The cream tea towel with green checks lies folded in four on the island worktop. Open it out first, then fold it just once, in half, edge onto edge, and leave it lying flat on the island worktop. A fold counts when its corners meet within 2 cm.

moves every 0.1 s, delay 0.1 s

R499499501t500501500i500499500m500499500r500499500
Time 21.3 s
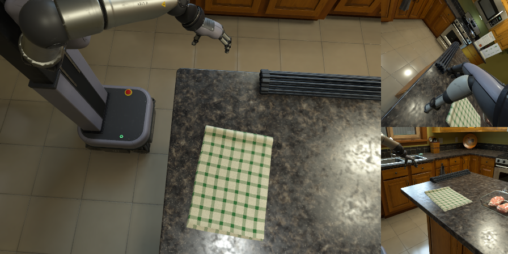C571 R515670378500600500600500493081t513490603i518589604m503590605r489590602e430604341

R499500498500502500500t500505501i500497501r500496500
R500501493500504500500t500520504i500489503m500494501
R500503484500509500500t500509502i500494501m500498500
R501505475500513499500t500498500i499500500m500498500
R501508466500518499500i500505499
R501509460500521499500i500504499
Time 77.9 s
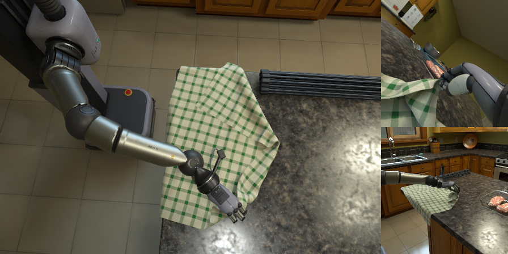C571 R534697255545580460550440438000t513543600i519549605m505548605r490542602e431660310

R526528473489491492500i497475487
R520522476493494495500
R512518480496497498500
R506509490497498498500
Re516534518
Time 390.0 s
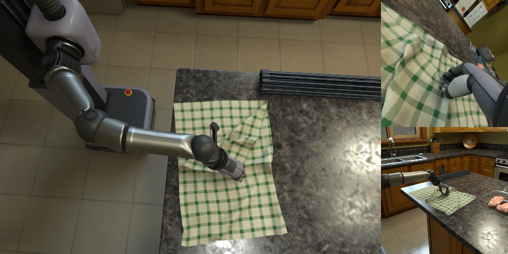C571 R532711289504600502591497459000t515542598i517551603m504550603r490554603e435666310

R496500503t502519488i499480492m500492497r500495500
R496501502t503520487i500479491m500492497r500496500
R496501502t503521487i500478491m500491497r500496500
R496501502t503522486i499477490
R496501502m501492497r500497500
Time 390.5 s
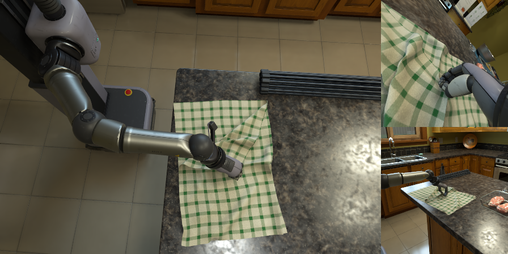C571 R531711289504600502591497459000t516542599i518551605m503546603r490547603e433666309

R496501503t502523485i498476489m501492497r500497499
Rt502523484i497475488
Rr500498500
R499501501t502524484i498474488
Rm500493496r500499500
Rt502524483
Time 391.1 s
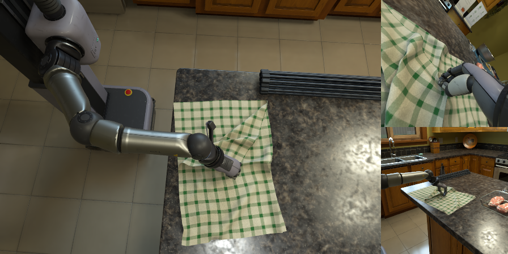C571 R530711290505600502591497459000t516543600i518551606m503543603r490544602e432665309

Rt502525482i498473487m501492496r500498500
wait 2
Rt502525482m500492496
R500499501500500500500
R500498501
R499495501
R499490502
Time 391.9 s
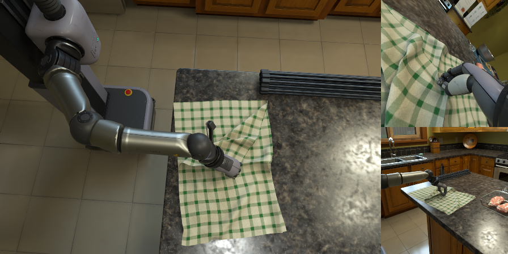C571 R530710290505600502591497459000t517543600i518551606m505543603r490542602e432665309

R498483503
R497476505
R495472507
R495474508
R495478507
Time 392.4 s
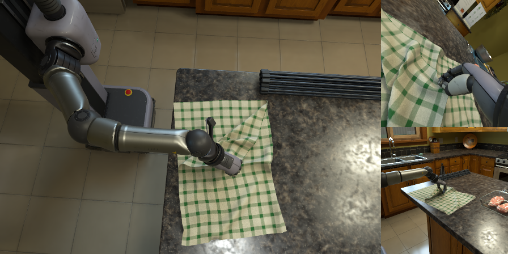C571 R529704291504600502591497459000t517543600i518551606m505542603r490542602e431663309

R497485505500500501500
hold
hold
hold
hold
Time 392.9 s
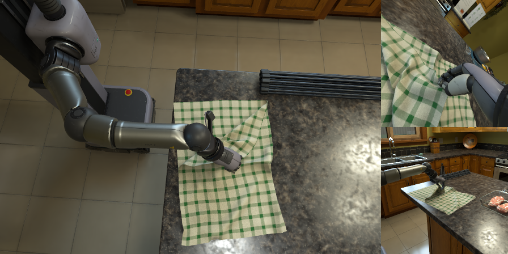C571 R528698292504600502591498459000t517543600i518551606m505542603r490542602e431660309

R498493504499501499500
R496487508499504499500
R493476514498507498500
R489468520497510497500
R485462527495514496500e486480502
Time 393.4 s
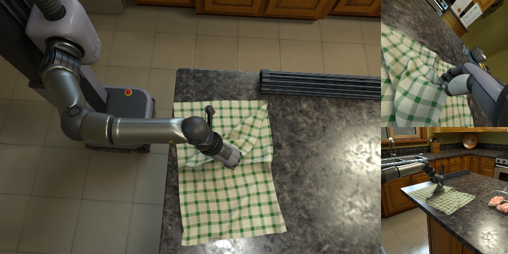C571 R527694295505600501589496454000t517543600i518551606m505542603r490542602e429658310

R482460531494516496500t502526482e486479504
R479461535494518496500e487478506
R477465537494519495500e489478508
R474474539494520495500i498472486r500499500
R472484541494520495500m500493496
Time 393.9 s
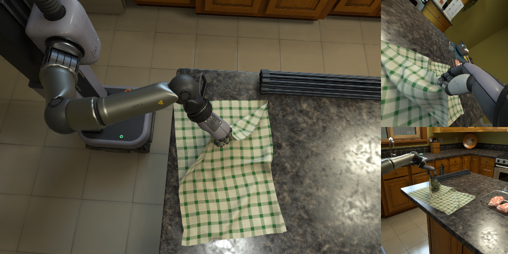C571 R519678308511599491575486435000t517543600i518551606m505541603r490542602e423649311

R470497543494520496500
R469507544494520496500t502526481
R469515543494520496500e504486514
R469520542494520495500e508487516
R470526540494519495500e513489518
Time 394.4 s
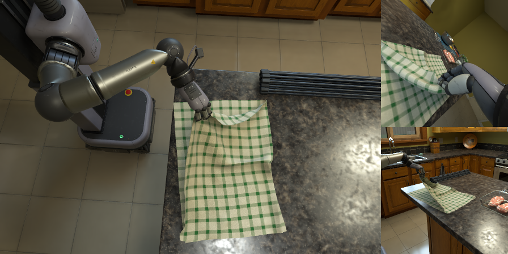C571 R507679325513597479552475418000t518543600i518551606m506542603r490541602e421641316

R471531537494518496500e518491520
R474535535495517496500
R476539532495517496500e525492528
R479541528496515497500e524489535
R481540524496512498500e521488538
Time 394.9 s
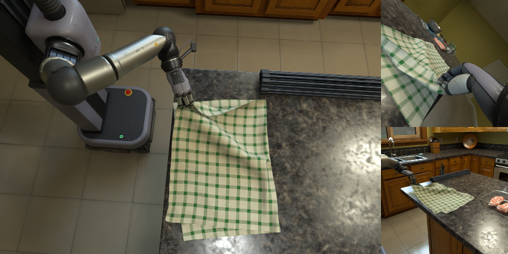C571 R496693339513594468529466410000t518543600i518551606m506542603r490541602e429637325

R485533518497509498500e517492531
R489524512498506499500
R494514507499504499500
hold
hold
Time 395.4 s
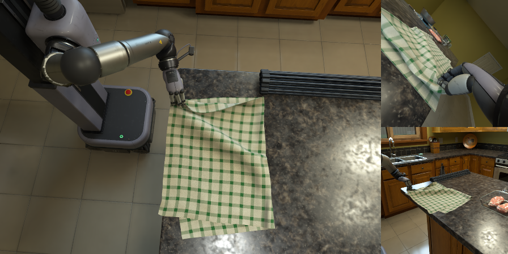C571 R491704345511592464518462409000t518543600i518551606m506542603r490541602e436635336

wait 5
R500500501
hold
hold
hold
R499498504500501500500
R499496508500502500500e500494511
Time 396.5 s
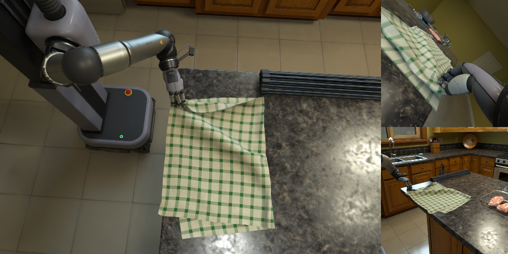C571 R491705345511592464517462409000t518543600i518551606m506542603r490541602e436635337

R499494512500504500500e501491519
R499492516500505500500e502490522
R499493519500506500500e503491525
R499494520500506500500e503491528
R498497520500507500500e504494527
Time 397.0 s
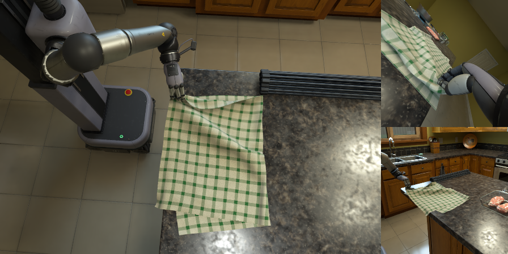C571 R491703350509593463512462408000t518543600i518551606m506542603r490541602e437632343

R498500521500507500500e505496528
R498503520500507500500e505497529
R498505520500507501500e506499528
R498507519501507501500e506500528
R498508518501507500500e505501528
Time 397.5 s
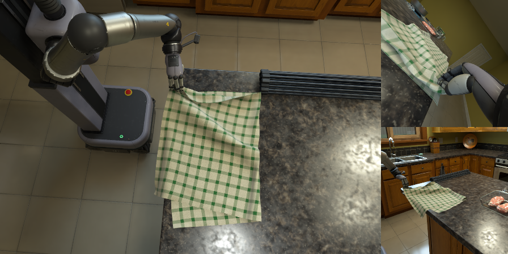C571 R490703358505593462503462407000t518543600i518551606m506542603r490541602e439630355

R498508515500505500500
R498506511500504500500
R499504507
hold
R499500502
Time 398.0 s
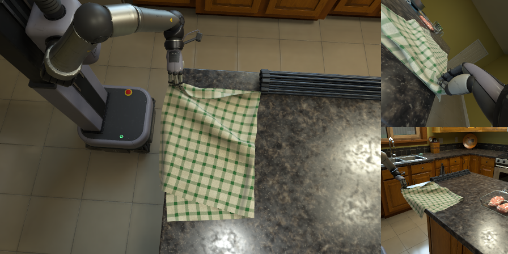C571 R490706363502593463497463407000t518543600i518551606m506542603r490541602e441631364

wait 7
R500500502t500525482i498473487
R500501504t498515491i498480491m498497498r500504500
Rt496495501i499494497m498506501r500507500
Rt494482504i498503499m498511502r500511500
Rt493479505i496504499m499515503r500508499
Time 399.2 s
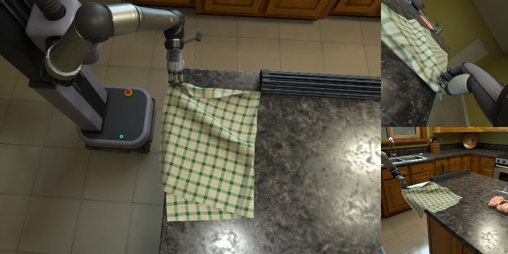C571 R490707364502593463497463407000t519543600i522551606m505541603r490544602e441631364

Rt494479504i497504499m499513502r500508500
Rt498491501i499503500m499505501
Rt500499500i500501500m499500500
Rm500498500
R500499502503501499500
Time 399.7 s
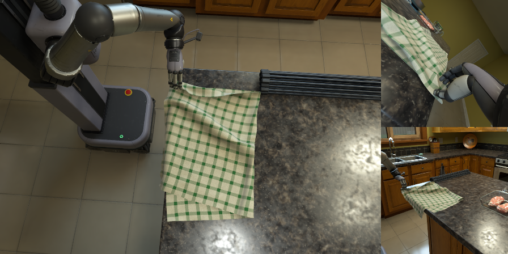C571 R490707364502593463497463407021t512522605i517555605m503556606r490554602e442631364

R501500503506502499500
R502500505510504499500
R502500506513505499500
R502500507514505499500
R502500508514505499500
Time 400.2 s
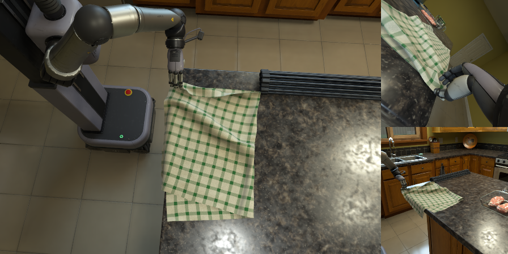C571 R490707366502596472493472404019t512524605i518555605m503555605r490555602e441631362

R502500510513504498500
R502500512512504498500
R501500513511503498500e501502490
R501500513510503499500
R501500511509503499500
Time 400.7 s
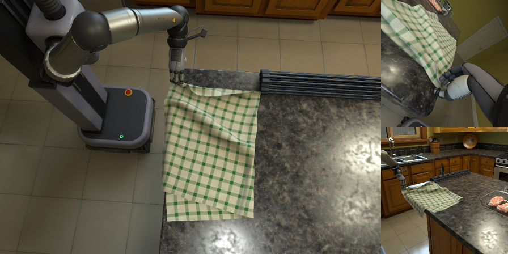C571 R491707370503599490487490401019t512524605i518555605m503555605r490555602e441631357

R501500509507502499500
R500500506
hold
R499499502501500500500
hold
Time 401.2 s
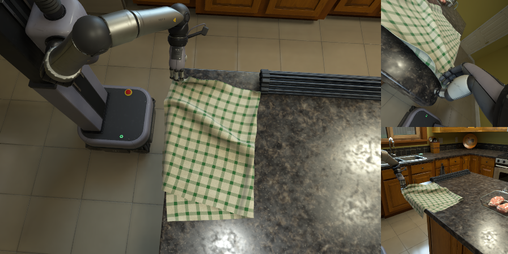C571 R492708373504600499484499401019t512524605i518555605m503555605r490555602e441632355

hold
hold
hold
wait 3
R500493501
R500485501
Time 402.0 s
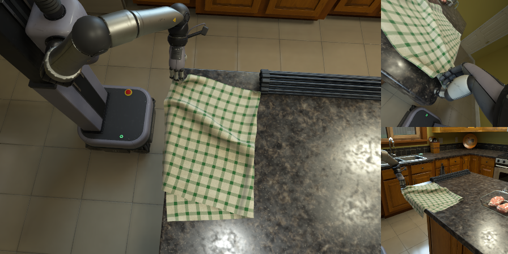C571 R491708374503600499484500401019t512524605i518555605m503555605r490555602e441632355

R502475497
R504469490500499500500e490494491
R509472477499496499500e490496484
R514478464498493499500e490498477
R517487452498491499500e490501473
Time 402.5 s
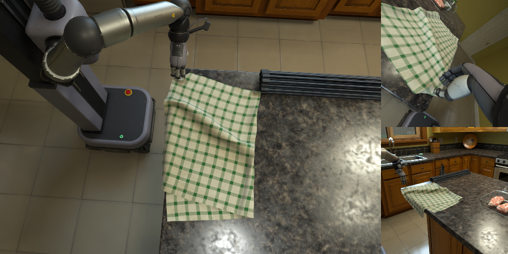C571 R494698369504600499487500401019t512524605i518555605m503555605r490555602e438630353

R520492446497491498500e491503471
R521494443497490498500e491505470
R521495441497490498500e492506471
R521495441497490498500e492508472
R521495441497490498500e493509473
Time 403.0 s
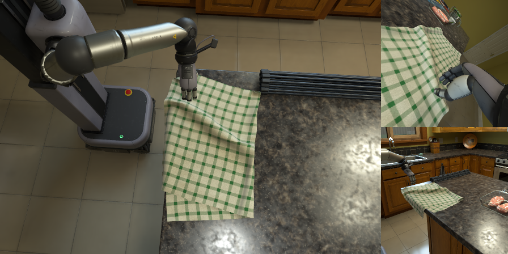C571 R502694346506600497500497400019t512524605i518555605m503555605r490555602e434631341

R521496441497490498500e494510474
R521496441497490498500e495511476
R521497442497490498500e497513478
R522499442497490498500e499515479
R523503443497490498500e502517481
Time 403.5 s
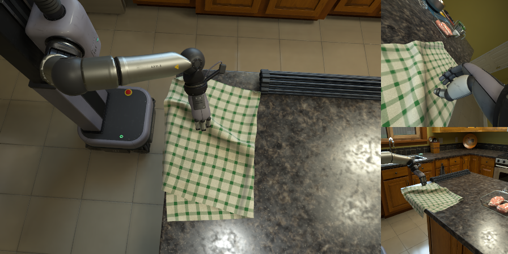C571 R512693321509599494515493401019t512524605i518555605m503555605r490555602e431635330

R525506444498490497500e505520482
R526510445498491497500e508522484
R527512446498491497500e511524486
R528513446498490497500e514526488
R528514447498490496500e516529490
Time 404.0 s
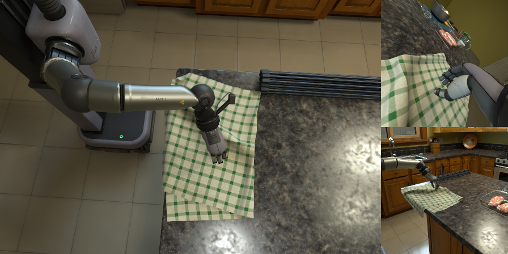C571 R523697297513599493528490404019t512524605i518555605m503555605r490555602e434644323

R526515449498490496500
R523516454498491496500
R518518465499493497500
R513519477499496498500
R507517489
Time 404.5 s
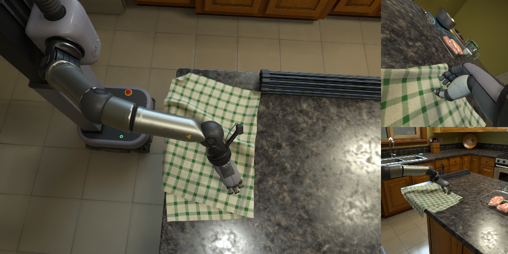C571 R532704278517598494539487409019t512524605i518555605m503555605r490555602e441656320

R503513496
hold
hold
hold
hold
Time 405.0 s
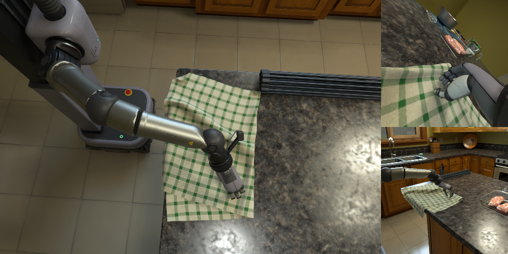C571 R534708276518598493540486409019t512524605i518555605m503555605r490555602e443660320

hold
R499501501
R499502501
R499504501
R500504501
R500504501
R500504501
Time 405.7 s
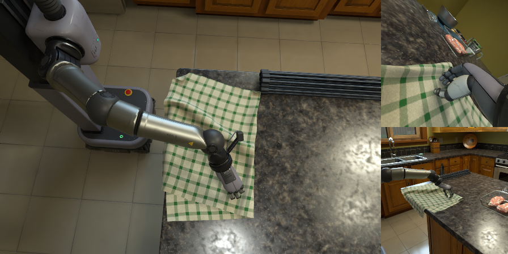C571 R534710276518598493540486409019t512524605i518555605m503555605r490555602e443660320

R499505501
R500499501
hold
R500499500
hold
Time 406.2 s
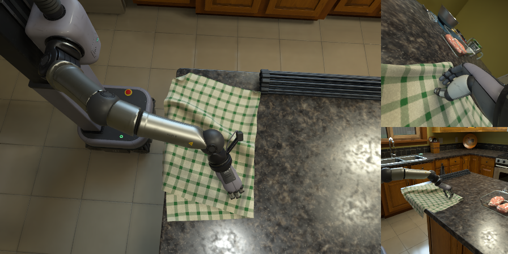C571 R534710276518598493540486409018t512525604i518555605m503555605r490555602e444660320

R499499501
hold
R499499500
R499500495500501500500
R499500489500503500500t501499500
R499500482500505499500
R498500478499506499500t500499500
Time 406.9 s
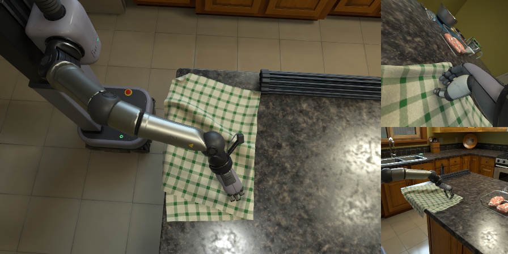C571 R534710274518598493538487409019t513524605i518555605m503555605r490555602e444661320

R498500478499506500500
R498501483499504500500t499500500
R499501490t499501500
hold
hold
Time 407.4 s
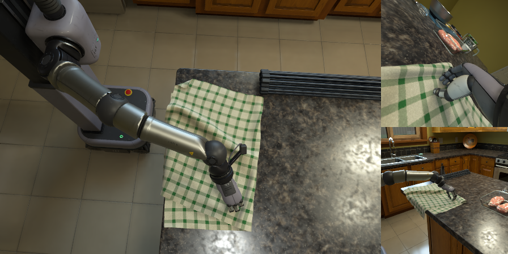C571 R533710266518598492532486406019t513523604i518555605m503555605r490555602e447666322

hold
Rt499501500
Rt498501500
hold
hold
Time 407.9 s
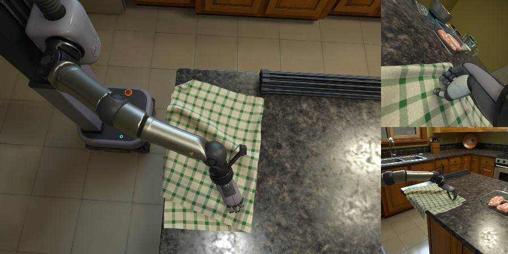C571 R533710266518598491532486406018t513524604i518555605m503555605r490555602e448667322

R500494501
R499490501
R500485501
R499483502t501500500
R499487502
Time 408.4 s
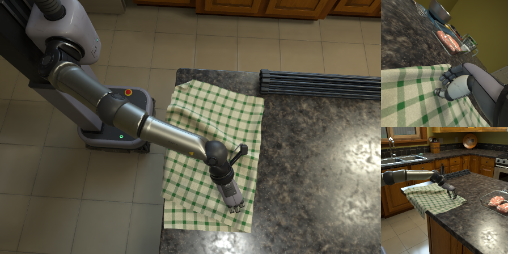C571 R533707266518598491532486406018t511524604i518555605m503555605r490555602e448666322

hold
R499496501
hold
hold
hold
